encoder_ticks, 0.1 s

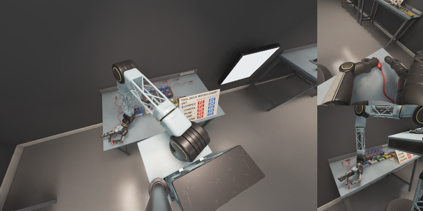R joints -17 76 13 109 78 48 -107, 364 452 890, -50 72 -48, 73 65 22, 21, tips 0 10 161, 30 124 158, 0 54 179, -30 126 155. Torso joints 753. Camera 4 176 1890, 49 -21 -85, -40 -92 0
1849,2909,2191,3290,2934,2599,833,21,0,10,161,30,124,158,0,54,179,-30,126,155,753

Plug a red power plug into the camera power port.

1849,2912,2191,3287,2934,2599,833,21,0,10,161,30,128,154,0,55,179,-30,126,155,753
